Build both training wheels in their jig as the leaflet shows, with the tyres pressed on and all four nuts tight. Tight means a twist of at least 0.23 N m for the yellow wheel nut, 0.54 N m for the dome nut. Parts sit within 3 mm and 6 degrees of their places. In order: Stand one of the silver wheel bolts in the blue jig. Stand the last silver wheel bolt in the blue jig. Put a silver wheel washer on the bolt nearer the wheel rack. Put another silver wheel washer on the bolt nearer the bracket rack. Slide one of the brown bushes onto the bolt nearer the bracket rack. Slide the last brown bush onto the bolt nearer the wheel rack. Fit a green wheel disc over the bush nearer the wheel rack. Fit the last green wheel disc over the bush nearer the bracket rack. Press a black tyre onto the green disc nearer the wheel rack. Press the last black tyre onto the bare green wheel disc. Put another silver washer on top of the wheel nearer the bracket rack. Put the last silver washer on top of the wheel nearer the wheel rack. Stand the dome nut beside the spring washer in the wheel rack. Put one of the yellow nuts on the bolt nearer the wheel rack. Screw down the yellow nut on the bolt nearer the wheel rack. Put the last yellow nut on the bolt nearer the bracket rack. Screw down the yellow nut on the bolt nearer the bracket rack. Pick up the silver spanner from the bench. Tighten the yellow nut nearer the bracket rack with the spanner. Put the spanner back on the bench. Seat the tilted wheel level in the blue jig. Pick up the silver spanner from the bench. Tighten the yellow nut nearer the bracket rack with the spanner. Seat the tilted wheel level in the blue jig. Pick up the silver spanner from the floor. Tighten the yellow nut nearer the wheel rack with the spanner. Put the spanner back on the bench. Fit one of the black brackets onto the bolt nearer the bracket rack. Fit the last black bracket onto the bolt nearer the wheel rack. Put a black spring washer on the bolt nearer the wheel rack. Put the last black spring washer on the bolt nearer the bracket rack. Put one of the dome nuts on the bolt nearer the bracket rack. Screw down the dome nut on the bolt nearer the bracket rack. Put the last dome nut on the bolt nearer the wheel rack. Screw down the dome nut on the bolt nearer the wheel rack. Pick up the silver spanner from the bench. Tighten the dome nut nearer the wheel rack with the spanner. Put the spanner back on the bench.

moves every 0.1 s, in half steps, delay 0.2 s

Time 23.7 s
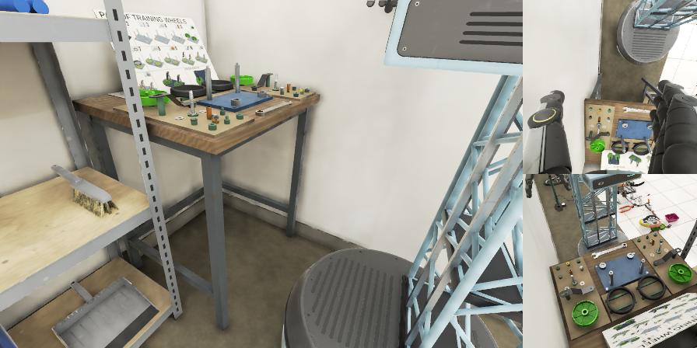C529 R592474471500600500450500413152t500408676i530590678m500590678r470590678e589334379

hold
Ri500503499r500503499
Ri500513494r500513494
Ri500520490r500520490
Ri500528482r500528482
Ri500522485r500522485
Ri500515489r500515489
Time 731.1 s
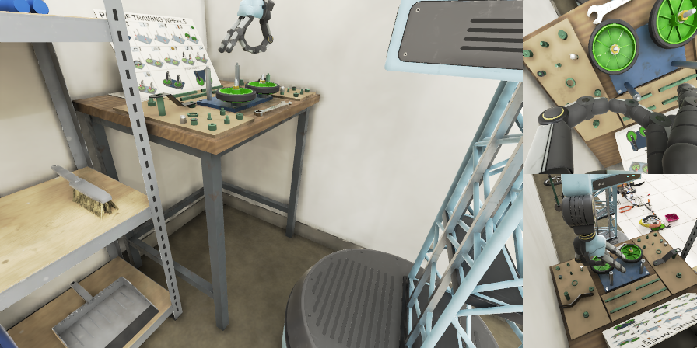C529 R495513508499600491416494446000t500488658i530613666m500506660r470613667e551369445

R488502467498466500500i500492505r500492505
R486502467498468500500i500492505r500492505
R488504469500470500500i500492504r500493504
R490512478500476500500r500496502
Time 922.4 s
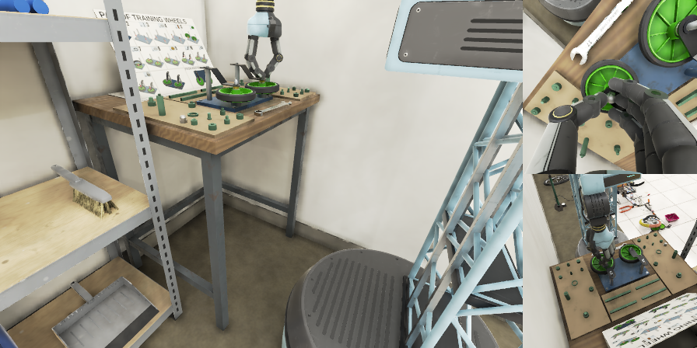C529 R504526490500600500400500500011t500484676i530506677m500519678r470508677e554364440

R498502500500598500500
R500502500500598498500
R500502502500594498500
R498500502500562500500
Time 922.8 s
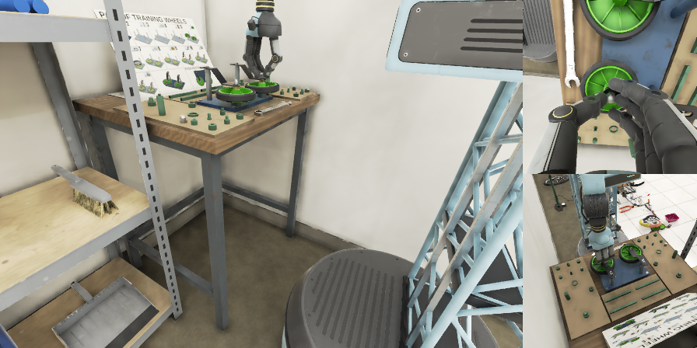C529 R504526490500600500423500564011t500484676i530506677m500519678r470508677e546363435

hold
R502502500500504500500
R498502500
hold
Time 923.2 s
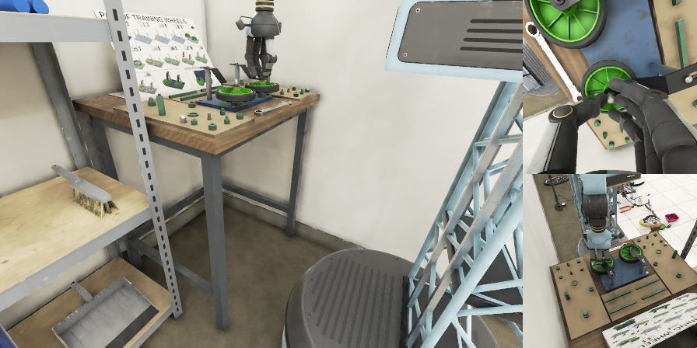C529 R504526490500600500450500587012t500484676i530506677m500519678r470508677e542364433

R500502500500520500500
R500502500500558500500
R498502498500586500500
R498502500500598500500
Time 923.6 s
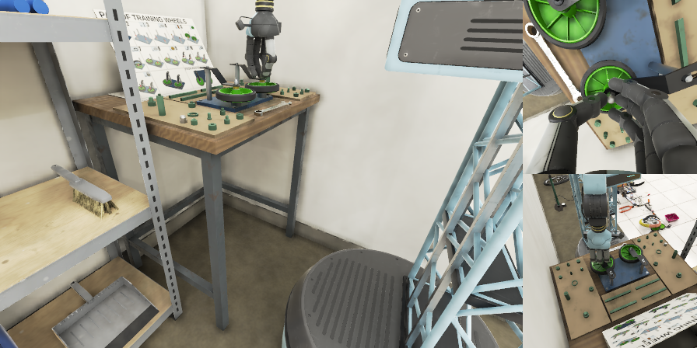C529 R504526490500600500459500591012t500484676i530506677m500519678r470508677e540364431

R502502500500600500500
R502502500500600500500
R502502500500600498500
R500502500500600498500
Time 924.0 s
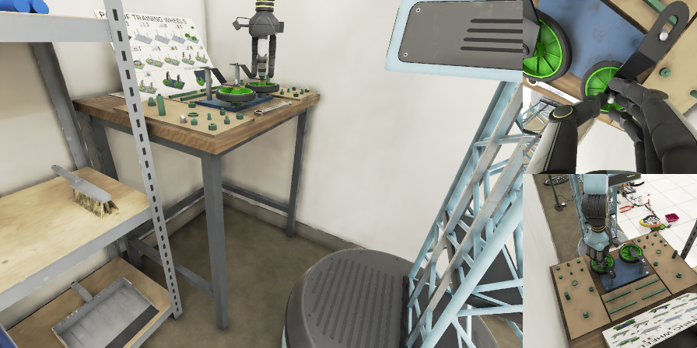C529 R504526489500600500525500597012t500484676i530506677m500519678r470508677e533364426

R498502502500580500500
R500502502500542500500
hold
R498502500
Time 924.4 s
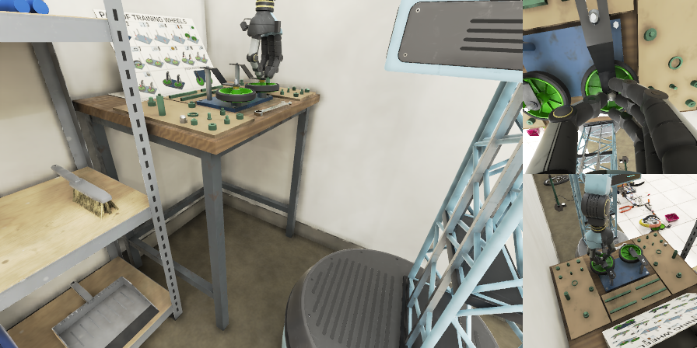C529 R504526489500600499576501565010t500485676i530506677m500518678r470508677e527366422

hold
hold
hold
R500500500t500502499m500497499
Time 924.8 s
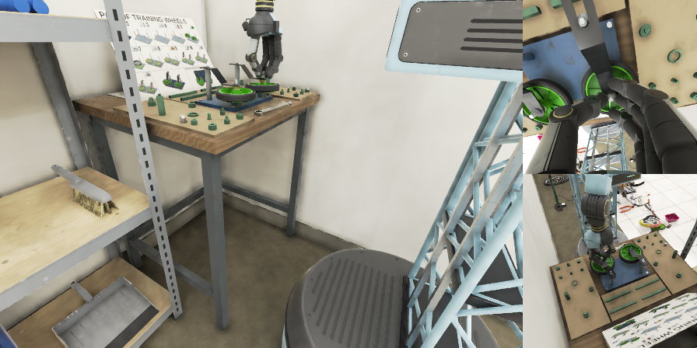C529 R504526489500600499577500564010t500485676i530506677m500519678r470508677e526366422

Rt500501500m500499500
R500498500t500499500i500501500m500501500r500501500
hold
R500496500t500498500i500502500m500501500r500502500
Ri500502500m500501500r500502500
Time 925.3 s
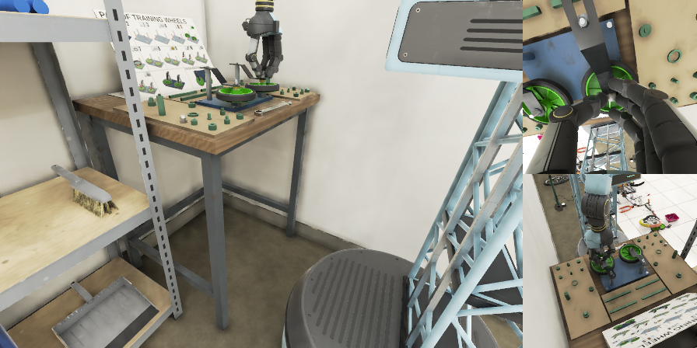C529 R504526489500600499577500564013t500484676i530507677m500520678r470509677e526366421

R500496500t500494500i500506500m500505500r500506500
Rt500492500i500514501m500508500r500512501
R500498500t500488500i500516501m500511500r500515501
Rt500490500i500516501m500510500r500514501
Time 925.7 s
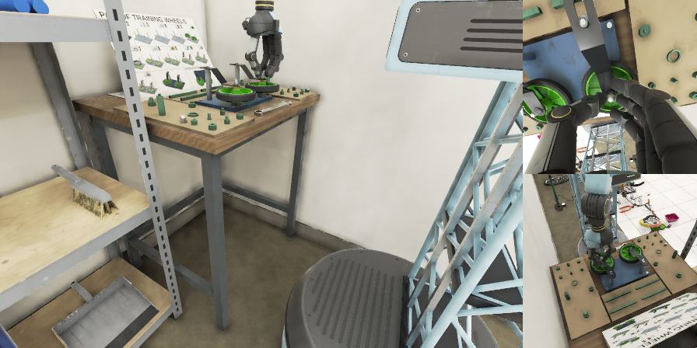C529 R504525489500600499577500564021t500479676i530512677m500524678r470514677e527365421

Rm500505500
hold
Rm500498500
hold
